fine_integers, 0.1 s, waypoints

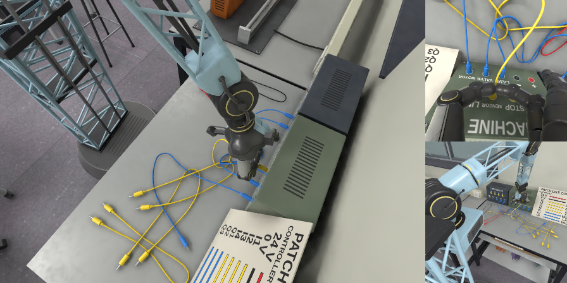R 849 -196 126, 37 -1 -93, 3 100 0, 0, tips 0 -13 159, 30 100 174, 0 7 160, -30 99 174. Camera 811 -469 712, -15 44 -89, 93 37 3
84877,-19600,12604,398,27623,-52,0,0,-1263,15867,3034,9986,17403,0,679,16014,-3034,9906,17393

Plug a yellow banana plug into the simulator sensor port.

85107,-19673,13614,371,27613,-49,2287,0,-2622,15900,3034,12348,15826,0,2342,16037,-3034,11929,16106
